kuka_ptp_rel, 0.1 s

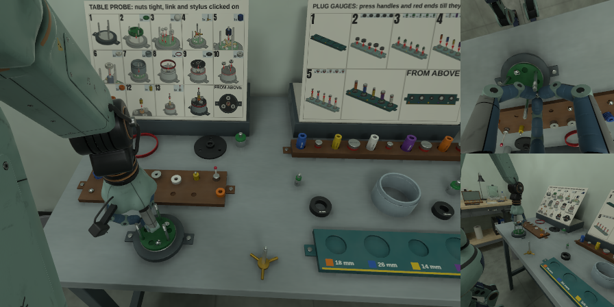R joints -13 12 129 -3 32 -31, 337 81 940, -1 0 -100, 68 73 -1, 6, tips 0 -11 131, 10 5 131, -10 6 131. Torso joints 280. Base. Camera 27 -127 1467, 69 6 -72, 6 -100 -2

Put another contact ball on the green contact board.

PTP_REL {A1 -0.01, A2 0.98, A3 0.20, A4 -0.15, A5 -1.17, A6 0.18}
GRIP(0.0)
